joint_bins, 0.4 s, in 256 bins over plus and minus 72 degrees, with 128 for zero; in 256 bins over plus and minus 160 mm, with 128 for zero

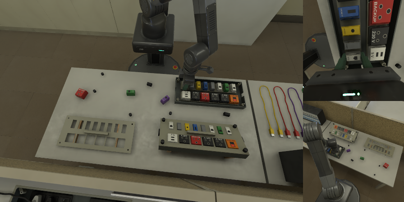R joints -39 43 105 0 32 -51, 416 203 751, 0 0 -100, 100 0 0, 44. Torso joints 380. Base. Camera 843 76 1430, -41 -6 -91, -10 99 -2

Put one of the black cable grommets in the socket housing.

128 128 128 128 128 128 136 128 128 128 128
